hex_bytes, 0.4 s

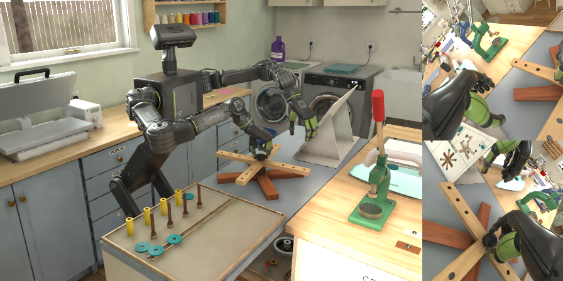R 180 564 1283, 0 100 0, 100 0 -9, 14, tips 11 26 124, 18 69 126, 6 43 70, -9 40 63, -21 39 57. L 341 508 1347, 0 100 0, -57 0 82, 65, tips 15 -7 125, 21 -86 125, 4 -86 126, -12 -87 122, -27 -89 109. Base. Camera 663, -1 36 93, 100 2 0

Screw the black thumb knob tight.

800800800800800800C6A7FA74281A7DD8BC81A80080080080080080080080080080080080080080080052C800800800800800800800800800800800800800800800800800800
